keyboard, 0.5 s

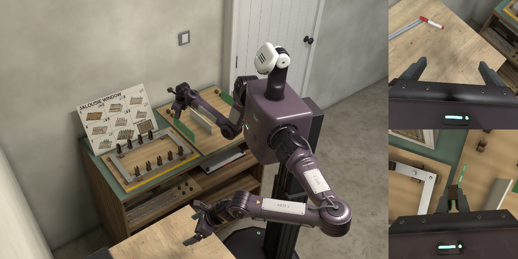R -124 1292 1737, -19 97 17, 54 -4 84, 15. L -36 1159 828, -62 77 17, 26 0 96, 110. Base. Camera 1425, -1 63 78, 100 2 0

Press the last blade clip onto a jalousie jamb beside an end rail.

R> a92 f19 s52 k10 e19 l6 x15
